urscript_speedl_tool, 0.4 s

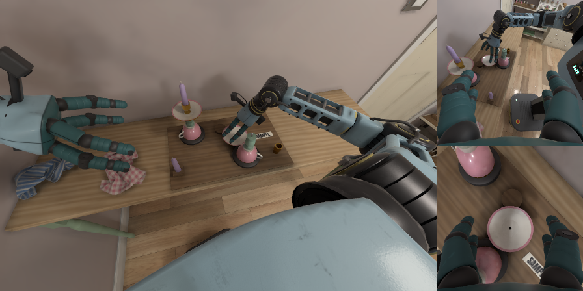R 70 485 425, -38 90 21, 49 1 87, 112, tips 19 -66 131, 19 66 131, -19 66 131, -19 -66 131. L -174 220 179, 77 56 30, 44 -13 -89, 112, tips 19 66 131, 19 -66 131, -19 -66 131, -19 66 131. Camera 569, 0 83 56, 100 0 0

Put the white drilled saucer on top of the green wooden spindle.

speedl(in_tool([-0.012, -0.002, 0.079, 0.00, 0.00, 0.00]), a=5) # right
rq_move(0) # right
set_thumb([0.000, 0.000, 0.000]) # right
set_index([0.000, 0.000, 0.000]) # right
set_middle([0.000, 0.000, 0.000]) # right
set_ring([0.000, 0.000, 0.000]) # right
speedl(in_tool([0.000, 0.000, 0.000, 0.00, 0.00, 0.00]), a=5) # left
rq_move(0) # left
set_thumb([0.000, 0.000, 0.000]) # left
set_index([0.000, 0.000, 0.000]) # left
set_middle([0.000, 0.000, 0.000]) # left
set_ring([0.000, 0.000, 0.000]) # left
